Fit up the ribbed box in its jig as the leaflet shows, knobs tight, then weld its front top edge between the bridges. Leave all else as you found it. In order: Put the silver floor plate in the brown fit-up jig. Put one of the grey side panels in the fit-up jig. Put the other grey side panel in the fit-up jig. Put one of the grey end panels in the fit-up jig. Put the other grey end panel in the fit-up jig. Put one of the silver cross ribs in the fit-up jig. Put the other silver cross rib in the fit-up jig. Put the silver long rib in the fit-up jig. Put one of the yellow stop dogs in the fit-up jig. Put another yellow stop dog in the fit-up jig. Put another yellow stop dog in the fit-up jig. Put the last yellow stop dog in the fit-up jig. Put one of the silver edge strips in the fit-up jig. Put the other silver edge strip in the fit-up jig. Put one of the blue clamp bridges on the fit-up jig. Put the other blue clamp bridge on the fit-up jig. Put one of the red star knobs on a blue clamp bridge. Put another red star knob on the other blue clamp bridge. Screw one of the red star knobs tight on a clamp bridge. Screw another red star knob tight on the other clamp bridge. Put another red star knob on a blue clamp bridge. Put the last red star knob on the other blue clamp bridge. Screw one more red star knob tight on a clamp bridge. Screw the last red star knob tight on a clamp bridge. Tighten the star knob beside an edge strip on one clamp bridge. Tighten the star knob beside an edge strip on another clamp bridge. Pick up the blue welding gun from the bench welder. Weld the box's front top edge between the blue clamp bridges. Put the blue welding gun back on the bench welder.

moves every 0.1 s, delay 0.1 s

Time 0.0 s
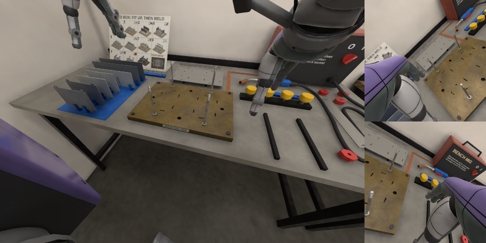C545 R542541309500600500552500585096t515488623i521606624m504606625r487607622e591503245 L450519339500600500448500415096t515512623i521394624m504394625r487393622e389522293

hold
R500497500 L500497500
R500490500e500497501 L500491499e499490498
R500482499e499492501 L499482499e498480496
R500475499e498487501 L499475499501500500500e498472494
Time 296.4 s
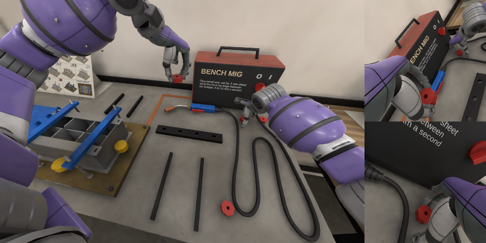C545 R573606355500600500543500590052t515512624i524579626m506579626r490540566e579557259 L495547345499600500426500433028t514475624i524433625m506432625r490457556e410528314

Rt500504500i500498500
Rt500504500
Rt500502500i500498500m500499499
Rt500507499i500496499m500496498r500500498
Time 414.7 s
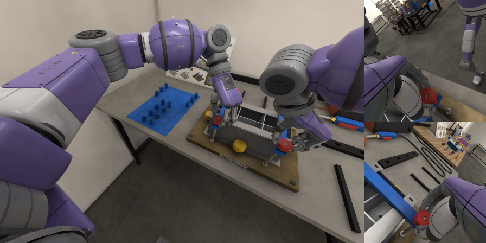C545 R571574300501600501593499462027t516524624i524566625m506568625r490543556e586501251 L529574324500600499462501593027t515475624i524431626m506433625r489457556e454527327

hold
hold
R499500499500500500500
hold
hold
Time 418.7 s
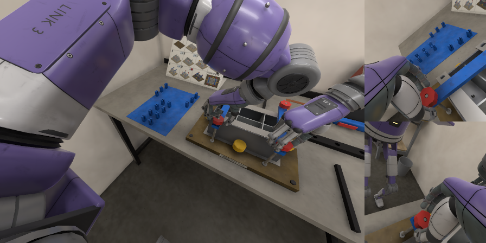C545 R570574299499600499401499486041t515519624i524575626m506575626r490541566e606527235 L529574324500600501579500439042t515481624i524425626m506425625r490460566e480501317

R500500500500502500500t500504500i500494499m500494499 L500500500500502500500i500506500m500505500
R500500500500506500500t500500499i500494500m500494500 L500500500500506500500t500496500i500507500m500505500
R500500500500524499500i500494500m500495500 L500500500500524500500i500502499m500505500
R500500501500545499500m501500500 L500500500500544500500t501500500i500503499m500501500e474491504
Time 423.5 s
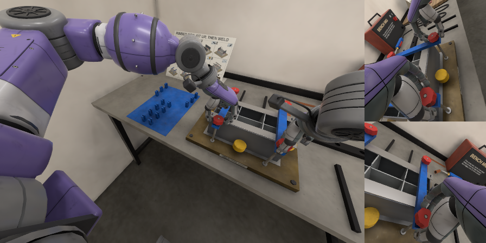C545 R570574299500600499569500572042t515519624i524576625m507575625r490541563e603502229 L529574324500600501400500499042t514481624i524425626m506425626r490460562e431517323

R501500499500456501500i500499500 L500499500501456499500
R501500499500454501500 L500500501501453499500
R502501499500454501500e508509475 L501499500501453499500
R502501500500457501500 L501499500500456499500e537490504
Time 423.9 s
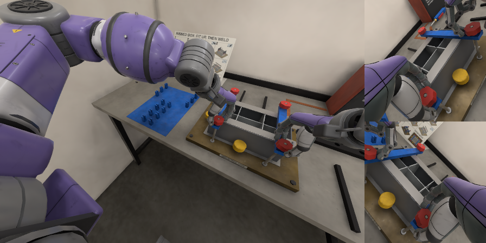C545 R570574299500600499512501599041t515519624i524575626m506576625r490541566e610508214 L529574324500600502420501441042t514482624i524425626m506425626r490460566e436515324

R501499502500459501500e506518494 L501500501500458500500
R501499502500459501500e508533501 L500501501500458501500
R501500500500457501500e507541508 L501500500500456501500
R502501500500455501500e502541517 L501500499500454500500
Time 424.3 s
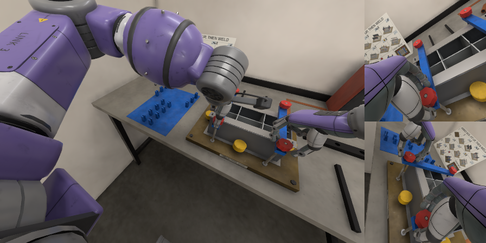C545 R570574299501600499454501589041t515519624i524575626m506576625r490541566e612515211 L529574324500600502468502405042t514482624i524425626m506425626r490460566e451511325

R501500500500450501500 L500501499500449500500e551488491
R500500501500444500500 L500501500500444501500e552475484
R500500501500442500500 L500500501500442501500e549472479
R500501501500445500500 L500499500500445500500e541478479
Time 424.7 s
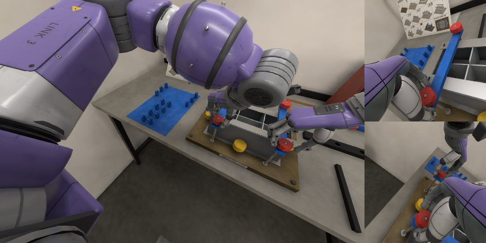C545 R571574299500600500407500538041t515519624i524575626m506576625r490541566e611527222 L529574324500600502538501407042t514482624i524425626m506425626r490460566e470506322

R499500501500463500500 L500498499500464500500e526486485
L500499499500487500500
hold
hold
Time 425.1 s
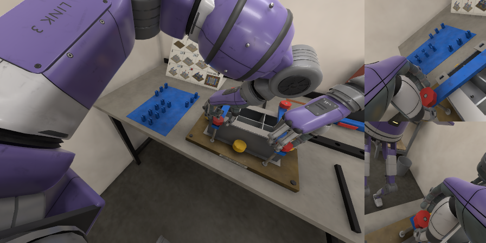C545 R570574299499600500401499486041t515519624i524575626m506576625r490541566e606528234 L529574324500600502579501438042t514482624i524425626m506425626r490460566e481500316

Rt500502500i500497500m500498500 Lt501497500i500504500m500503500
R501500500500501500500t500505500i500495500m500495500 Lt501495500i500506500m500506500
R501500500500502500500i500494500 L500500500500502500500i500506500
R500500500500506500500t500504500i500494500m500495500 L500500500500506500500t500496500i500506500m500506500
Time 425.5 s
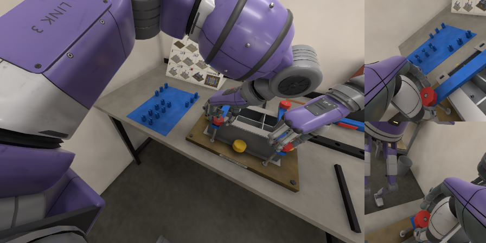C545 R571574299500600500401500487037t515521624i524573626m506574625r490541566e606528234 L529574324500600502579501438036t515480624i524429626m506428626r490460566e481500316

R500500500500524499500t500499500i500494500m500495500 L500500500500524500500t500496500i500501500m500503500
R500500501500544499500i500494500m500495500 L500500500499544500500t500499500m500500499e474490504
R500500500500555500500t500501500i499499500m501500500 L500500499499555500500t500494499i499505499m500503499
R500500501501558500500t501508499i499496499m500497499r500500499 L499500499499558500500t500488497i499509497m500507497r500500497e453501511
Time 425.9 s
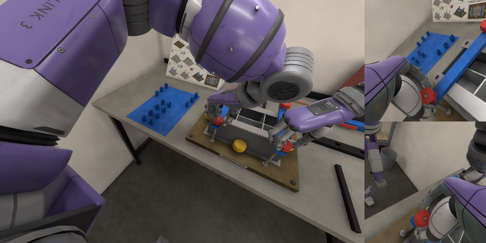C545 R571574299501600499402501519031t515522624i525567626m506569626r490541566e609528227 L529574324500600501555501416031t516477625i524430626m506431626r490460566e476498317

R501500502501553500500t501515497i498493498m500494498r500500497e508482464 L500500500500553500500t501484496i498512497m500510497e450511513
R501499501501549500500t501517496i499491497m500492497 L500500500500548500500r500500497
R501499500502545500500r500500497 L500500500500544499500r500500497
R501500500501545500500t501517496i498490497m500491497r500500497e499483492 L500500500499544499500e454510502
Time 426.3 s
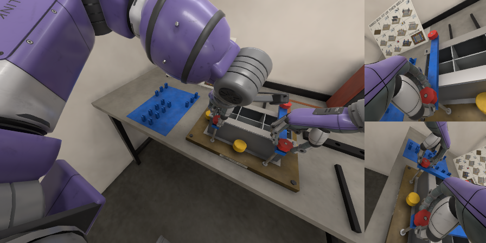C545 R571574299501600499441502581028t515524624i524566626m506568625r490541564e613522213 L529574324500600501482501402028t515475624i524431626m506432625r490460563e457500321

R501499500501544500500m499491497e496480502 L500500500499544500500r500500497
R501499501501543500500r500500497 L500500499499543500500r500499497
R502499500501544500500 L500500499499543500500
R502499500501545500500r500501497 L499500499499544500500
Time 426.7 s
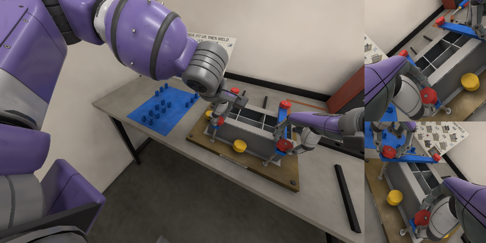C545 R570574299501600499499501600027t515525624i524567625m506569625r490541560e612515212 L529574324500600500428500430028t515475624i524431626m506432625r490459559e440505321

R502499500500543500500e489490531 L499500499499542500500r500499498e485507498
R502499500500540500500 L500500500500539500500e492515502
R502499499500539499500r500501498 L500500500500538500500e496530507
R501499499500542499500 L500500499499542500500e501541510
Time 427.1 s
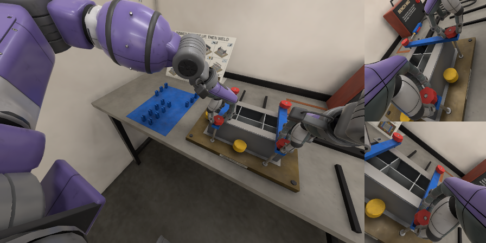C545 R571574300500600500556500583027t516525624i524567625m506568625r490542558e608512224 L529574324500600500401500483028t515475624i524431626m506432625r490458557e432509321

R501500499500544499500 L500500499499544500500
R501500499500549500500e476497539 L500500499500549500500e522533509
R501500498499553500500e469485538 L500500500500554500500
R500500498499556500500t499517495r500501500e461472535 L500500500500556500500
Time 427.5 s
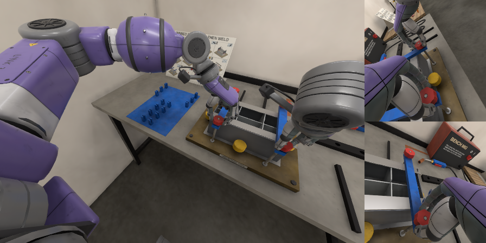C545 R571574300500600500594500533027t516525624i524566625m506568625r490542556e600510240 L529574325499600500410500544028t515475624i524431626m506432625r490458556e437524325

R500500498500559499500e461475531 L500500500500559500500
R500499498500545499500e471485521 L500500499500545500500
R499499498499524500500 L500500499500525500500
hold
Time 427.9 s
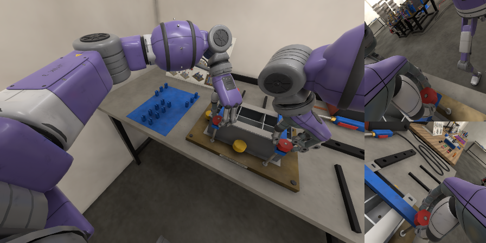C545 R571574300501600500592499460027t515524624i524566625m506568625r490543556e586501251 L529574324500600499464501593028t516475624i524431626m507433625r490458556e455528327

R499499498500501500500 Lt500487497i499509498m499506498r500499499
Lt500490497i500507498m499504498
hold
hold
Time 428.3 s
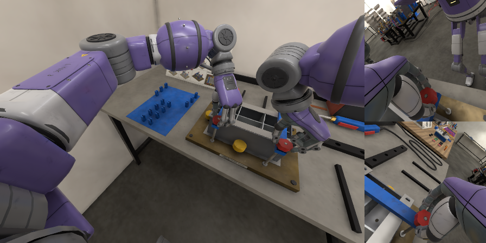C545 R571574300501600500589499454027t515524624i524566625m506568625r490543556e584501252 L529574324500600499471501596028t516476624i524432626m506433625r490457555e457528327

hold
L499499500
L499499499
Lt500489498i499508499
L499499499t500487497i498509498m500506498
Lt500486497
Lt501485497i499509498m500507498
R500500499500500500500
hold
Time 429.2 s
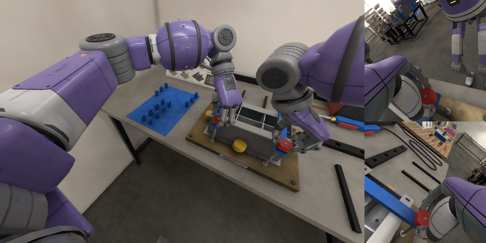C545 R571574300501600500589499454027t515524624i524566625m506568625r490543556e584501252 L529574324500600499471500596028t515475624i524432626m505433625r490457555e457528327

hold
hold
R499499499500498501500t500515496i499493498m500494498 L499499499500499500500t501487497i498508498m500506498
R498499498499494501500t500506499i500497499m500497499 L499499499500495500500t500495499i499503499m500502499
R498499498499477501500t500499500i500501500m500501500 L499499500501478500500t500501500i500499500m500499500
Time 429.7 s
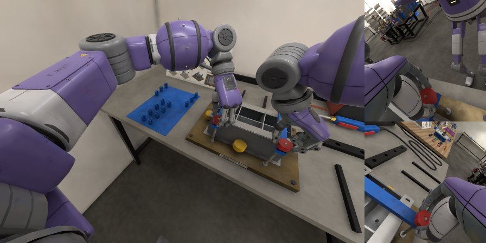C545 R571574300501600500589499454027t515524624i524565625m506567625r490543556e584501252 L529574324500600499470500595028t515475624i524432626m505433625r490457555e456528327

R498499499500458501500 L499499500501460500500m500499500e460497498
R498499499500448501500t499498500i500501500m500502500 L499499499500449500500t501502500i500498500m500498500
R498500499500445501500t499498500i500502500m500502500e523492467 L499500499500446499500t501502500i500498500m500498500e454490493
R497501499500447501500t499496500i500504500m500505500e528501464 L500500500500448499500t501504500i500495500m500497500r500500501
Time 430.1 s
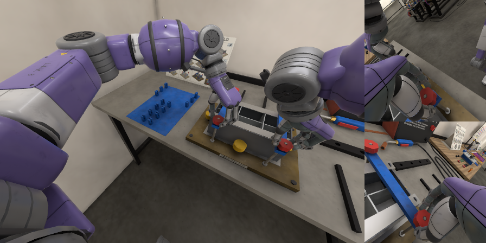C545 R571574300501600500600499500032t516522624i524568626m506569625r490543556e590499246 L529574324499600500430499571032t514477624i524431626m505430625r490457555e444527327

R498500499500449501500i499507499m500505500r500498504e533513460 L500499500500450499500i500495500m500495500r500502505
R499500499500452501500t500498500r500497506 L500499499500452499500m501497500r500501505
R500500499500455501500i500503500r500497507 L500499499500455499500r500501505
R499500499501456501500r500499506e520511460 L500499499500457499500r500501505e497493499
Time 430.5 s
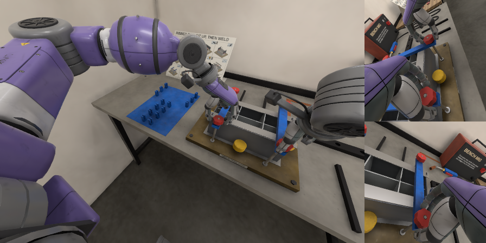C545 R570574299500600499575500566041t515518624i523575625m506574625r490541559e601502231 L529574324499600500400499507040t515481624i524425626m506425625r490458559e432521324

R500500499501455501500r500500504 L500500500500455499500i499500500r500501505
R501500499501453501500i500499500 L501500500501453499500r500501504
R501500499500455501500r500500501e510510472 L501499500501454500500
R501500500500457501500 L501499500500456500500
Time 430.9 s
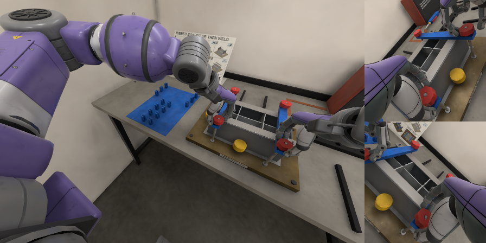C545 R570574299500600499521501598042t515518624i524575626m506575625r490540565e609507215 L529574324500600500415500447041t515481624i524425626m506425625r490459565e433518324

R501499501501459501500 L501500500500459500500
R501500501501459501500e507525497 L501501500500459500500
R501500501500460501500e508537504 L501500500501460501500
R501501500500457501500e505539513 L500500500500456501500e545490499
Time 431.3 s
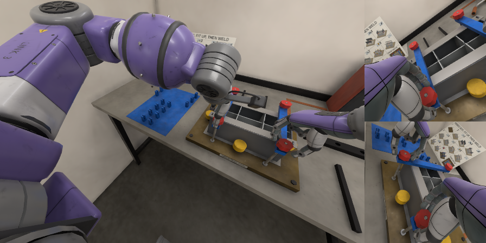C545 R570574299500600500462500593041t515518624i524575625m506575625r490540566e611512211 L529574324501600500459500409041t515481624i523425626m506425625r490460566e447516326

R501501500500454501500 L500501500500454501500e549485494
R500500500501463501500 L500500499500464501500e538485493
R499499501501482501500 L500499499500483501500
L499500500
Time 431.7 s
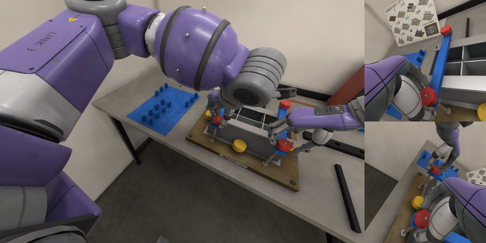C545 R570574299499600500417499556041t515518624i524575625m506575625r490540566e612524217 L529574324501600501516501401041t515481624i523425626m506425625r490460566e463511324

hold
hold
hold
hold
L501501500
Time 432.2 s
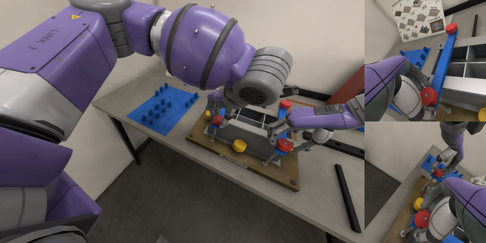C545 R570574299499600500415499553041t515518624i524575625m506575625r490540566e612524218 L529574324500600500520500402041t515481624i523425626m506425625r490460566e465510324

hold
hold
hold
R500500500500501499500t500504500i500496500m500496500 Lt500496500i500505500m500504500
Rt500505500i500495500m500495500 L500500500500501500500t500495500i500506500m500505500
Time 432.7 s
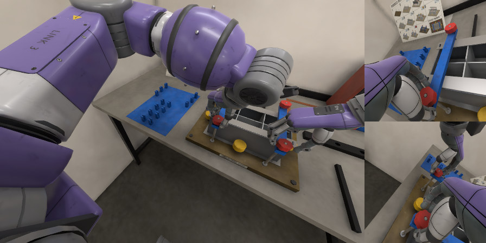C545 R570574299499600500415499553041t515518624i524575625m506575625r490540566e612524218 L529574324500600500520500402041t515481624i523425626m506425625r490460566e465511324

R501500500500502500500i500495500m500495500 Li500506500m500505500
Rt500504500i500495500m500495500 L500500500500502500500t500496500i500507500m500505500
R500500499500502500500t500504500i500495500m500499500 L500500500500502500500t500497500i500501499m500500499
R500500499500503500500t500504500i500499500 L500500499500503500500t500501500i500503499m500501499
